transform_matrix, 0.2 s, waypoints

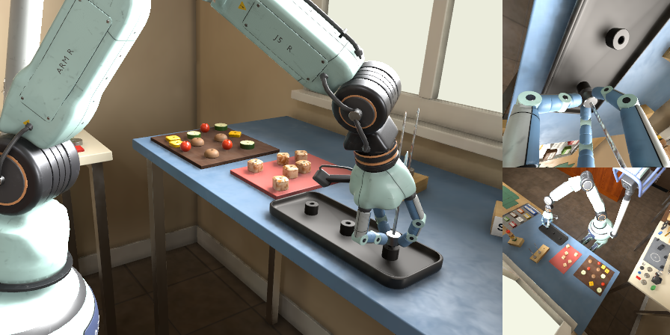R 507 -170 51, 36 13 -93, 88 30 38, 21, tips 0 -16 133, 17 9 148, -18 9 148. Base. Camera 108 -740 405, 26 90 -35, 96 -27 3
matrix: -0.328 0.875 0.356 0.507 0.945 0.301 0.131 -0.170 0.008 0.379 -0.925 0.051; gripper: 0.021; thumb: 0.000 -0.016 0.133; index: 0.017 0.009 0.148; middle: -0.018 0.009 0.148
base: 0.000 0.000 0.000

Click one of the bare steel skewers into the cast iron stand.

matrix: -0.328 0.875 0.356 0.506 0.945 0.301 0.131 -0.170 0.008 0.379 -0.925 0.045; gripper: 0.006; index: 0.006 0.006 0.144; middle: -0.007 0.007 0.144
